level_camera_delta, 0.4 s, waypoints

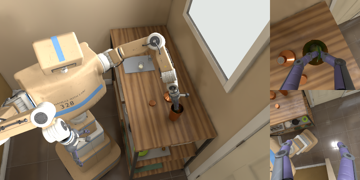R -167 911 333, 29 95 10, -8 13 -99, 126, tips 0 -74 146, 0 74 147. L 361 1149 716, 35 93 -7, -19 0 -98, 0, tips 0 16 145, 0 3 145. Base. Camera 2182, 6 81 59, 100 -7 0

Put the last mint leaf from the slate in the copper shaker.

R500500500500500500500 L500499500500500500500t500497499i500504498 B500500500
